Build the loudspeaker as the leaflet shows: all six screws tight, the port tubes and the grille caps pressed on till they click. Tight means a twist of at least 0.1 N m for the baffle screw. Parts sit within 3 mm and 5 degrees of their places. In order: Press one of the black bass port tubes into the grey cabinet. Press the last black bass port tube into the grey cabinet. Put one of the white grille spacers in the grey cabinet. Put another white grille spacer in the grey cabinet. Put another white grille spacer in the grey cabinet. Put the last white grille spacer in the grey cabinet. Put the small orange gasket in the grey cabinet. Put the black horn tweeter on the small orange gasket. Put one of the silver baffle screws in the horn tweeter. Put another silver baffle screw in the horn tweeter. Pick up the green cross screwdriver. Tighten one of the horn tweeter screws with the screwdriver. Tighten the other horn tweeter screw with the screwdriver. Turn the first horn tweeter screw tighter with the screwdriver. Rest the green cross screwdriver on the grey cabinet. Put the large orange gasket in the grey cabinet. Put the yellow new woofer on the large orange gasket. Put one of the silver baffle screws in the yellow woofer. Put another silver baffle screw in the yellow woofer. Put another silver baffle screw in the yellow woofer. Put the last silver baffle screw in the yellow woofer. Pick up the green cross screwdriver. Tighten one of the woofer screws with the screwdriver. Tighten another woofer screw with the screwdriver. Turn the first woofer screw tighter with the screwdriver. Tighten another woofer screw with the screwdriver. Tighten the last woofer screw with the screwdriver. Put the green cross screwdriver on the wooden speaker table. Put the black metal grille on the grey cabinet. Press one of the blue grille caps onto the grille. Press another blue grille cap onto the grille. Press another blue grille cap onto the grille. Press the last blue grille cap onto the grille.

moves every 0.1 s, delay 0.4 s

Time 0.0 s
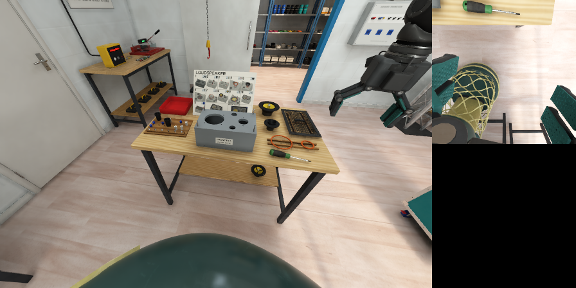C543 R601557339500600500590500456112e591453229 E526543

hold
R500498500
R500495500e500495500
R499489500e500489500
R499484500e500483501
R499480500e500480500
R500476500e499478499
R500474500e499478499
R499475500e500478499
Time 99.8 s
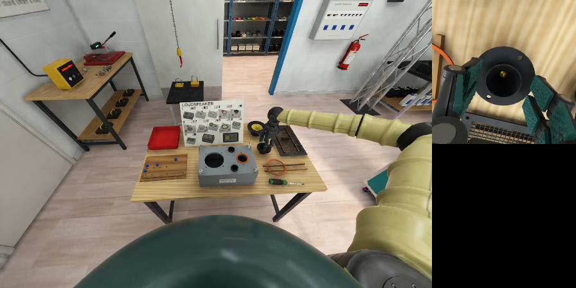C548 R581675408500600500493500600066e658578324 E495548

R499501500
hold
hold
hold
R499500500500500499460
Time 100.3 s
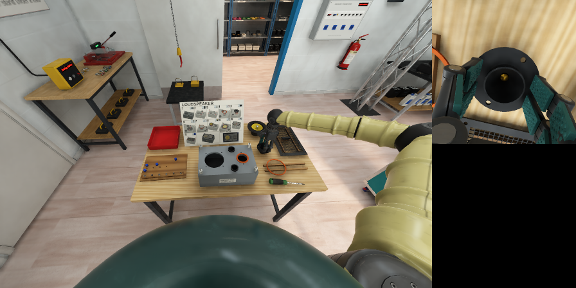C548 R582678408500600500493500600066e658579324 E495548

R500500500500500499460
R500500500500500500460
R500500500500500500490
R499500500500500500490
R499500500500500500490
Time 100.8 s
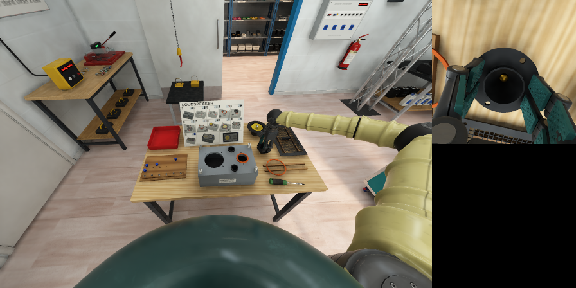C548 R581678408500600500493500600052e657579325 E495548

hold
R499498500
R499496500
R499489499
R498482498500501500500
R493473494500505500500
R487466489500510500500e505491495
R482459485500514500500e504491495
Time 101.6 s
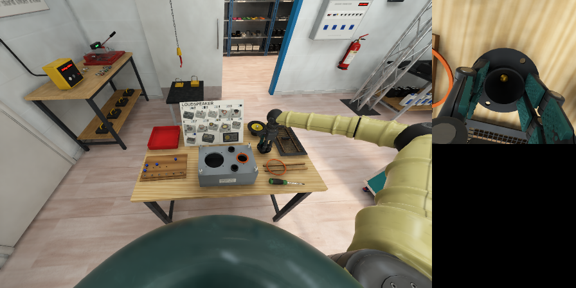C548 R581678408500600500493500600050e657579325 E495548

R480457482499516500500
R479455481499517500500
R478455481500517500500
R477455482500517500500e501486498
R477456481499518500500e498488501
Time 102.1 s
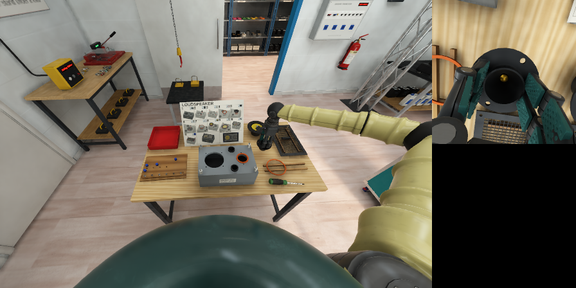C548 R577664404500600501506499600050e660575322 E495548

R476460480499519500500
R474466478500520500500
R469479475500523500500
R466493472499526500500e491495511
R466506472499527500500e490501513
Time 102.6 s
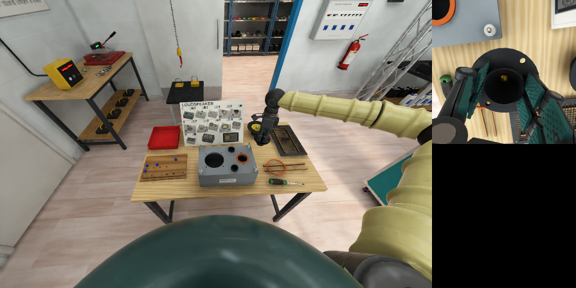C548 R566640394500600500538500593050e660566321 E495548

R468514473499525500500e488505515
R472516475500522500500
R475515479500519500500
R480512484500515500500
R487507489500510500500
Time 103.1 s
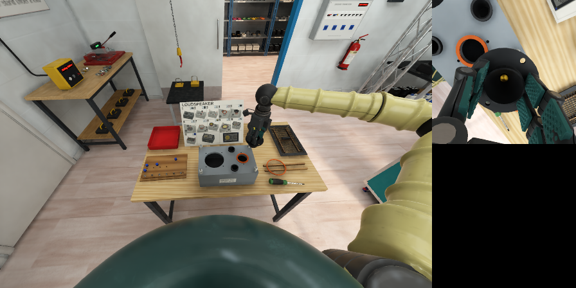C548 R550632381500600500574500568050e656562325 E495548

R494503494500505501500
R498500498
hold
hold
R499506500
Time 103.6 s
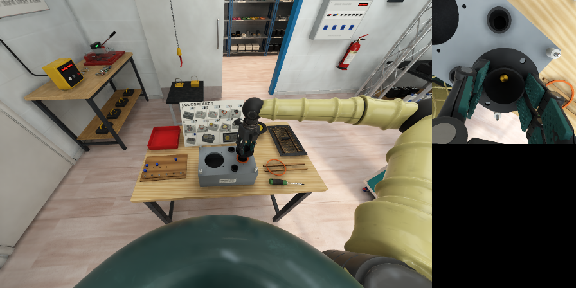C548 R539640371501600500591499542050e651563332 E495548

R500513500
R500515500e498509502
R500513500
R500516500
R500519499
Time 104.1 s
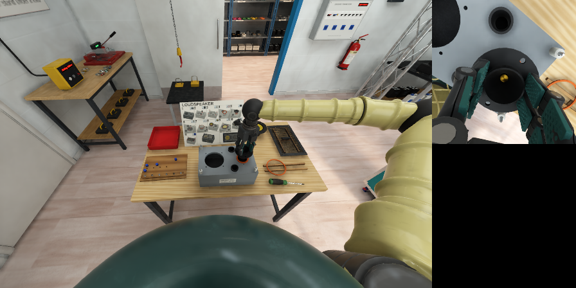C548 R538641370500600500592500540050e651564332 E495548

R500517499
R500511500
R499506500
R499504499e499504501
R499502499e498506501
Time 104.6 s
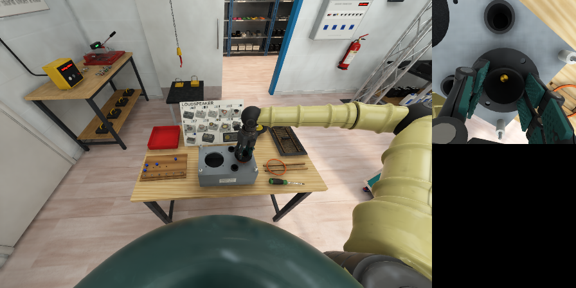C548 R538650370500600500592500540050e650567333 E495548

R499502500
hold
hold
hold
R499500500500500499515
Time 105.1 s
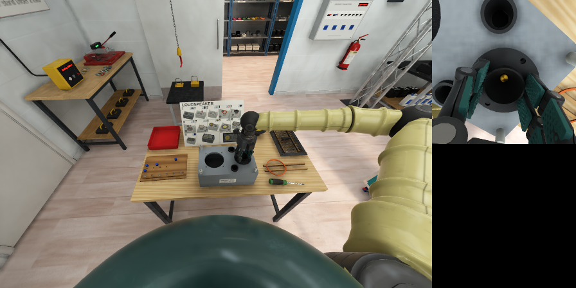C548 R538655370500600500592500540050e650570334 E495548

R499499500500500499512
hold
hold
hold
R500497499
R499490499
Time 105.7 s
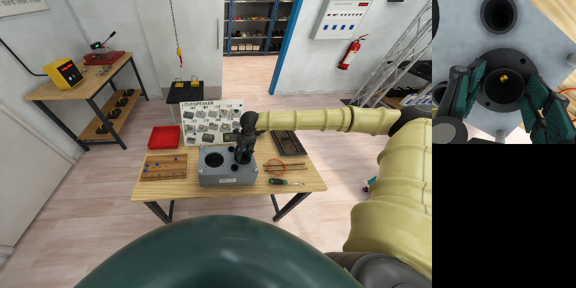C548 R538655371500600500592500540064e649570334 E495548

R497482500500498501500
R489482499501490501500
R478486497502481501500e489494511
R469492496502472501500e480498518
R464496496502467501500e477498521
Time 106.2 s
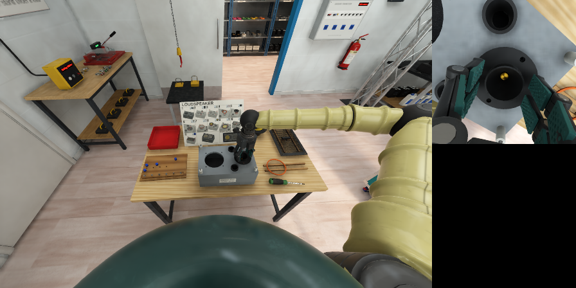C548 R538652370500600500591500540062e649569334 E495548

R462498495502466502500e476499521
R461497495502465503500e476499520
R461498494501465504500e474501519
R461498495501466504500e475501518
R461498496500465504500e474501518
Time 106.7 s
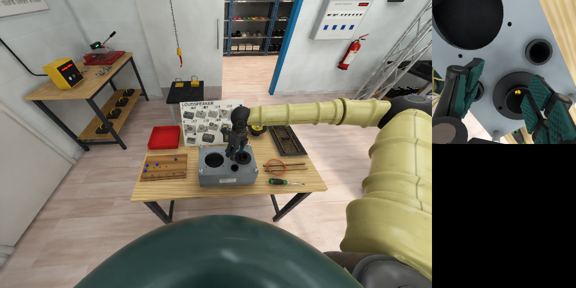C548 R524647369497600503565500576062e642567340 E495548

R461498495500465503500e472502519
R461498494500465503500e472503518
R461498495500465504500e471504517
R462498494499466504500e470505516
R462497495498466504500e468505516
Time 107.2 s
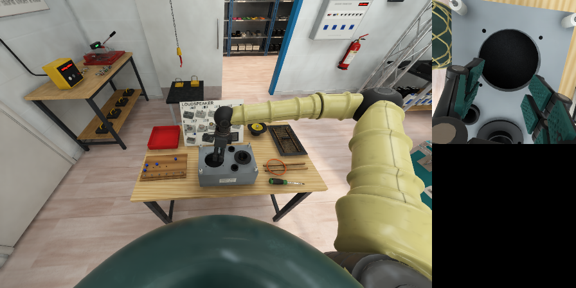C548 R505646366491600501511500599062e628566351 E495548

R462501494498465503500e464508517
R462503494498465503500e463509516
R462510494498466503500e461512515
R465518495497468502500e459517515
R467524496497470502500
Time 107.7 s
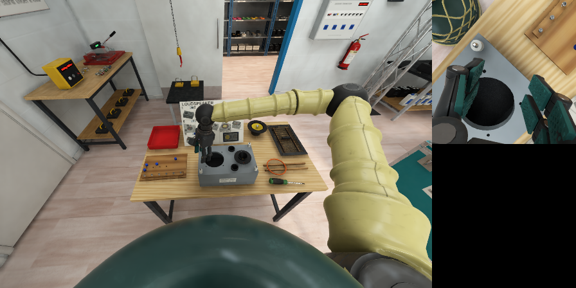C548 R485644364487599492449500586062e611567361 E495548

R470533495498472501500e459524510
R471537495498474501500e461528507
R474541496498476501500e463530505
R478539497499479501500e467525503
R481536496499482500500
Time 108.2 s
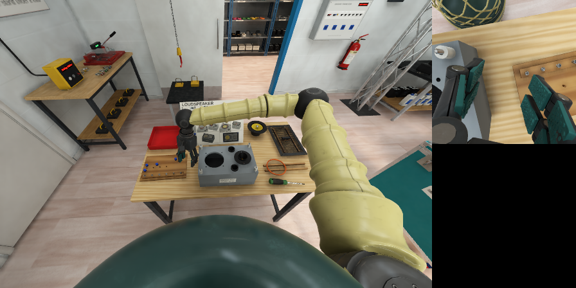C548 R464654361493597479406501535062e589575369 E495548

R485523498499487501500
R490516498500491501500
R496508499500495500500
hold
R500500500
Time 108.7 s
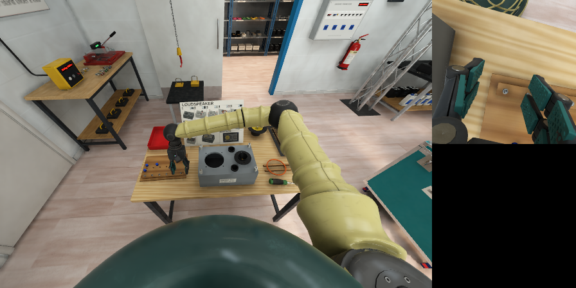C548 R452672359501597474400501499062e569589371 E495548

hold
hold
hold
R501500501
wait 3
R499507501500500500460e500507499
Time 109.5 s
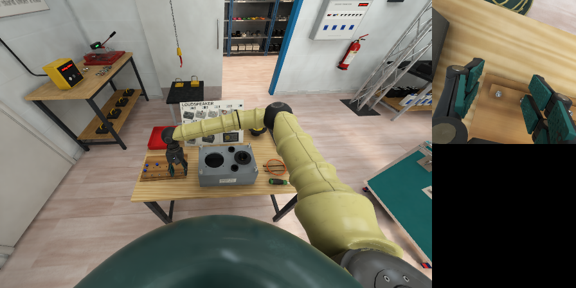C548 R450677358503596474401500490062e565591372 E495548

R499514502500500500460e498509499
R499515502500500500460e497509499
R499512501e499508499
R500508500
R501505500
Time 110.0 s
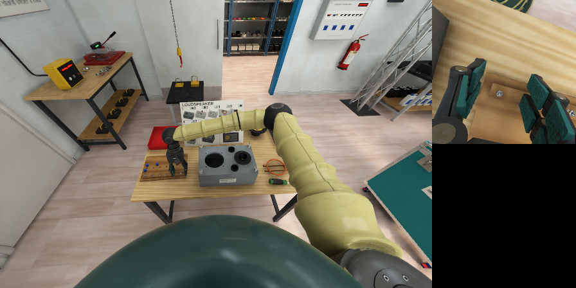C548 R450679359503596474401500490048e565592372 E495548

R500502500
hold
hold
hold
R500500500500500500482
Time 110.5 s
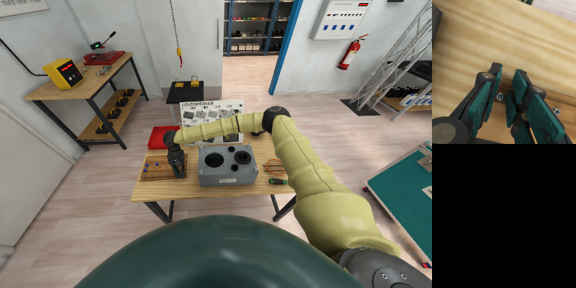C548 R450683360503596474401500490017e564595371 E495548

hold
hold
hold
hold
hold
hold
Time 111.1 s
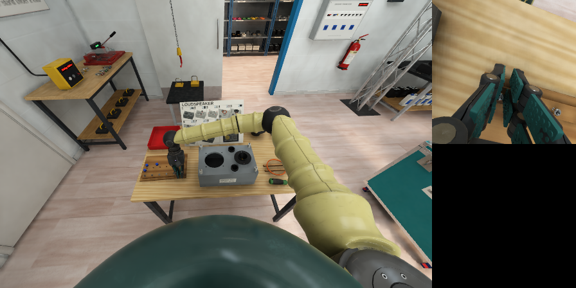C548 R450684359503596474401500490010e564595371 E495548

hold
R500499500
R500498500
R500493500
R500487500
R504478500e507489501
R511470499e514484501
R520464499e524481500
R529460499500501500500e534477498
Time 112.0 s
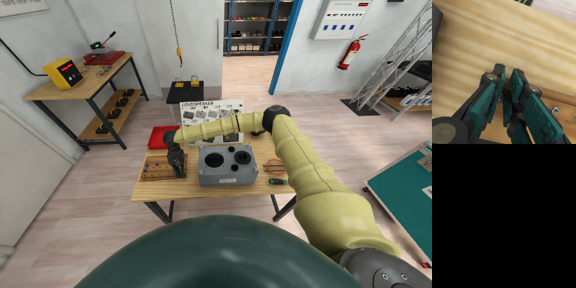C548 R450682360503596474401500490010e564594371 E495548

R535459498e538475497
R537457499e538472495
R539460498
R542462499e543479489
R546474498e547489487
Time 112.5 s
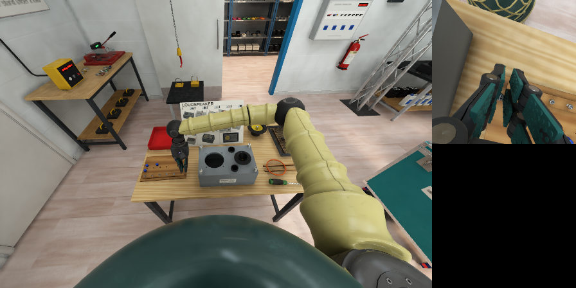C548 R460665359502597475400500491010e575586371 E495548

R552484499e550490482
R555494499e551493480
R557500497e554501476
R556499498e552497474
R556502497e549500472
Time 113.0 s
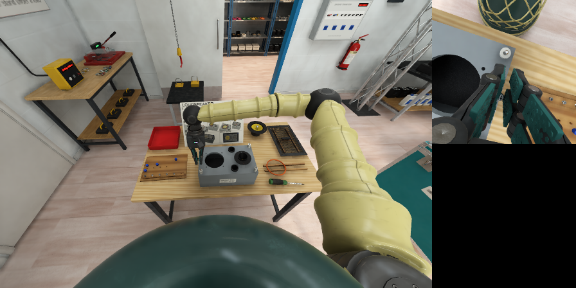C548 R483647359502597475400500491010e598575366 E495548

R556500499e549498469
R557502498e550500465
R553501498e546499465
R547501498499501499500e538501468
R537503499e527501475
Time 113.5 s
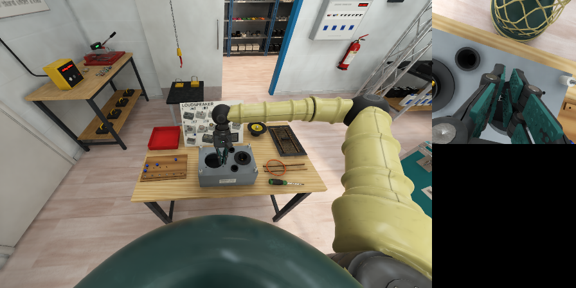C548 R512646358502597475400500491010e626573353 E495548

R525508499e520502482
R514507500e511502490
hold
R500501500
hold
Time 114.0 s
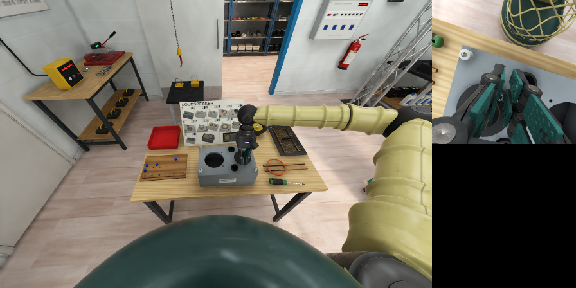C548 R537646357502597474400500492010e648572335 E495548

hold
hold
R498505501
R498510503
R498509502
R499506500
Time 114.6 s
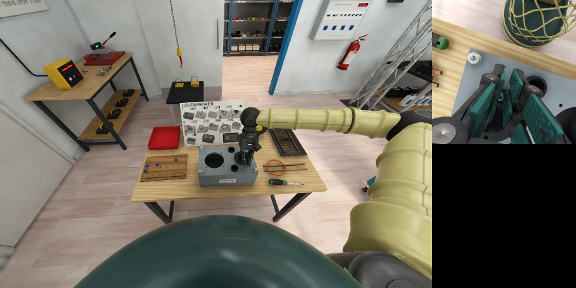C548 R539649357503596474400500492010e650573333 E495548

R500504499
R500503500
hold
hold
hold
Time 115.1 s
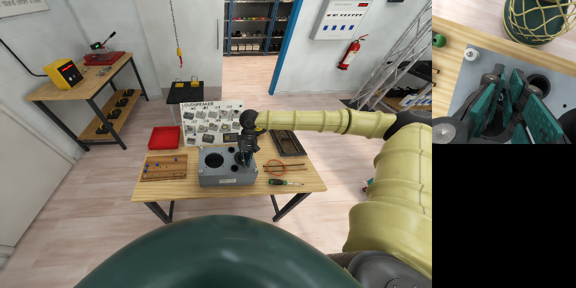C548 R539652357502596474400500492010e649575334 E495548

R499501499
R499502499
R499502500
R500501500
R500501500
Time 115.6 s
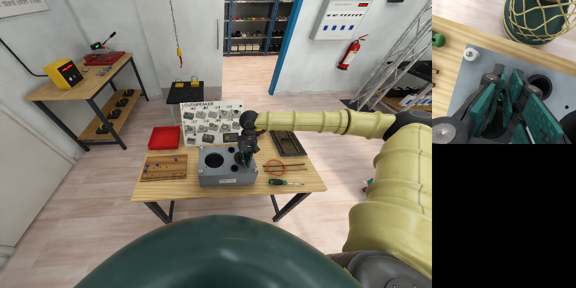C548 R539653358502597474400500492010e649575334 E495548

R500502500
R499502500
R499501500
hold
hold
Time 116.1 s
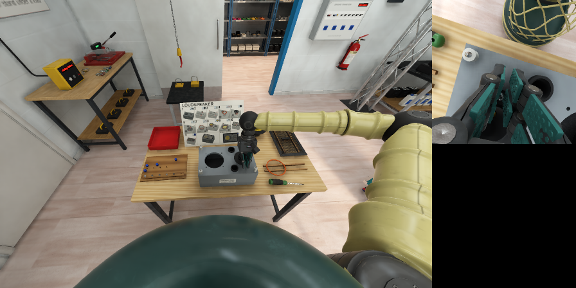C548 R539654358502596474400500492010e649575334 E495548

hold
R499499500
hold
R499498500
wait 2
R499498500501500500514
R499499500501500500508
hold
R500501499
hold
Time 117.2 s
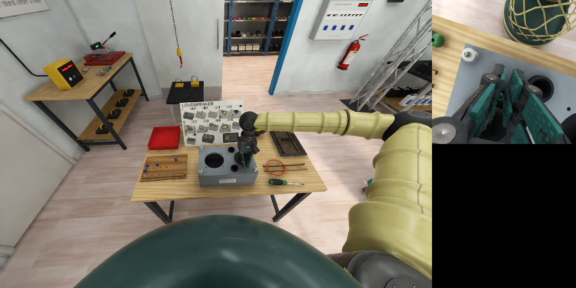C548 R539655357503596474400500492010e649575334 E495548

R500497500
R500489500e502499498
R497482500e500498500
R483482499
R467486500
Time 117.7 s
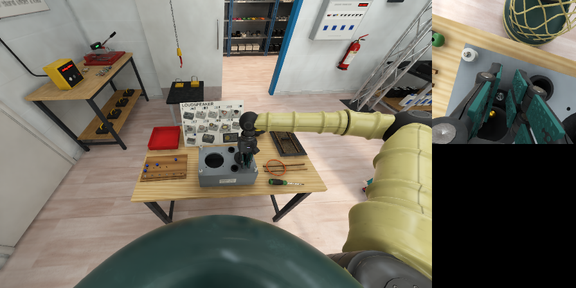C548 R539654357503597474400500492018e649575334 E495548

R451493500
R443497501e454501537
R441498500e452502536
R441498499500499501500e449502533
R440497500e447500531
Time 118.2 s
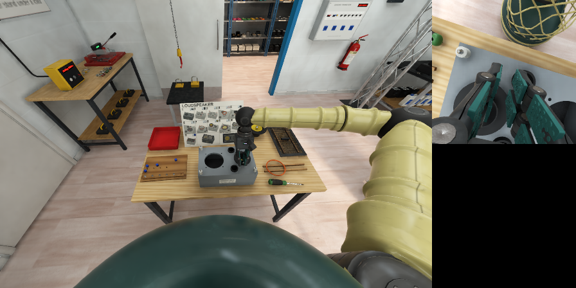C548 R534648358502597475400500492018e644573339 E495548

R439500499e445503529
R438498501e443499526
R440503499e445503522
R445513499e447511518
R449522501e449514515
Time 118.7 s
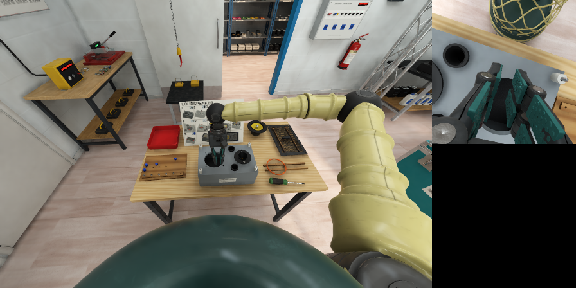C548 R501644357503597474400501491018e618571358 E495548

R452533500
R455539499e455525508
R456539500e454527506
R457540500e454525504
R461537500e458523502
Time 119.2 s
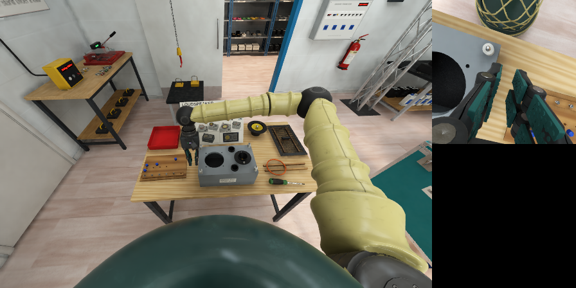C548 R471649358503596474400500491018e588575369 E495548

R466529501501500501500e467521499
R475523500
R483516500
R492509501
hold
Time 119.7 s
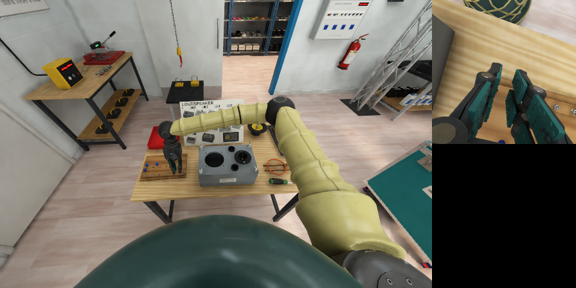C548 R447669357503596473400501490018e563586372 E495548

hold
hold
R500507502
R500514503
R501516503e498510499
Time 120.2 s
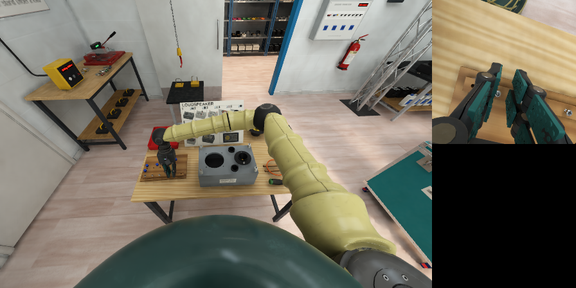C548 R439677357503597474400500490018e555593372 E495548

R501512502e500510499
R501508501
R500504500
hold
hold
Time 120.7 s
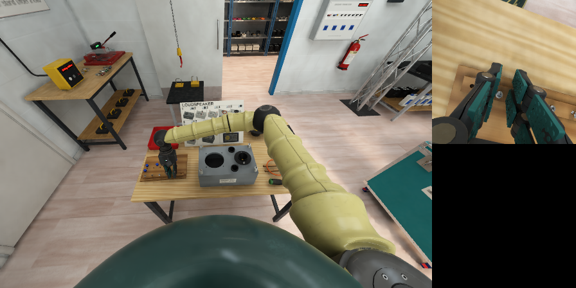C548 R439682358502597474400500490018e554595371 E495548

hold
R500500500500500500482
hold
hold
R499500500
hold
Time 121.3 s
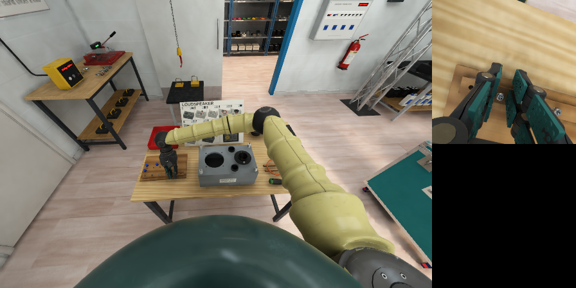C548 R439684359502597474400500490018e554596371 E495548

hold
R500499500
R500498500
R500493500
R500486499
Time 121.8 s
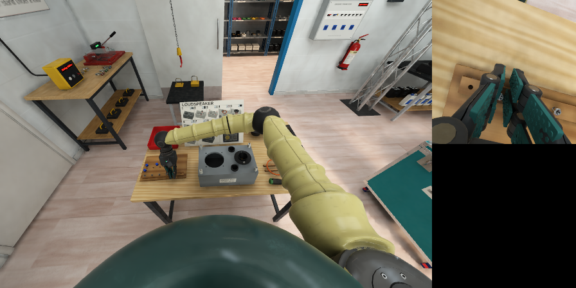C548 R439684359502597474400500490010e554596371 E495548

R504478501500503500500e507488502
R512473503500510500500e519487502
R522470505500518500500e533485501
R530469507500524500500e544485499
R534469508499528500500e550482497
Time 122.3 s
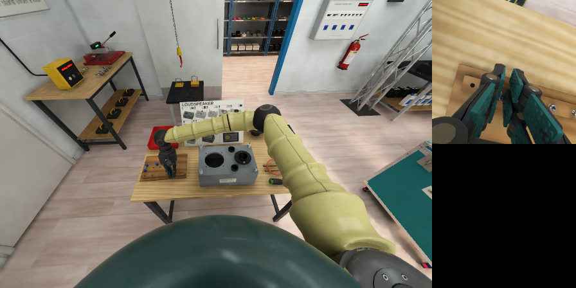C548 R439679359502597474400500491010e555594371 E495548

R534469509499530500500e550481495
R534469510499530500500e551482492
R534470509499530500500e549482490
R536471509500530499500e548481488
R537476509500531499500e548484486
